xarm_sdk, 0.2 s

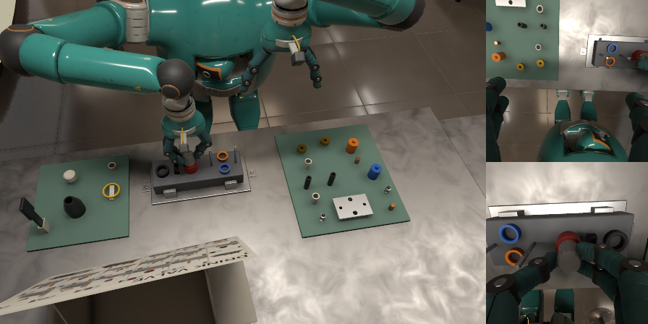R 451 -121 109, 0 0 -100, 2 -100 0, 17, tips 0 -17 146, 12 18 147, -12 17 147. L 431 86 289, 0 0 -100, 0 -100 0, 126, tips 0 75 145, 12 -74 147, -12 -74 147. Base. Camera 979 -81 821, -56 9 -82, 16 99 1
right.set_servo_cartesian([450.6, -120.7, 109.0, 179.9, 0.1, 1.2])
right.set_gripper_position(113)
right.move_thumb(0.0, -16.6, 145.9)
right.move_index(11.5, 17.6, 146.7)
right.move_middle(-11.5, 16.8, 146.5)
left.set_servo_cartesian([430.8, 86.1, 289.2, 180.0, -0.1, 0.0])
left.set_gripper_position(850)
left.move_thumb(0.0, 75.1, 145.4)
left.move_index(11.5, -74.1, 146.5)
left.move_middle(-11.5, -74.1, 146.5)
base.move(0.0, 0.0, 0.0)

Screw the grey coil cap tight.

right.set_servo_cartesian([450.6, -121.1, 108.0, 179.9, 0.1, 1.4])
right.set_gripper_position(126)
right.move_thumb(0.0, -18.8, 145.9)
right.move_index(11.5, 18.8, 146.7)
right.move_middle(-11.5, 18.0, 146.6)
left.set_servo_cartesian([430.9, 86.0, 289.1, 180.0, 0.0, 0.0])
base.move(-0.2, 0.0, 0.0)
